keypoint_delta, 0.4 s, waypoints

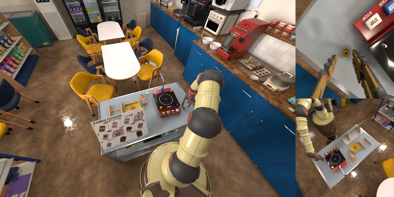R 409 953 622, 0 100 0, -91 0 40, 44. Base. Head -19 53. Camera 1015, 0 80 60, 100 0 0

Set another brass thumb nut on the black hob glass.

R495537500473500512526499489 B500500500
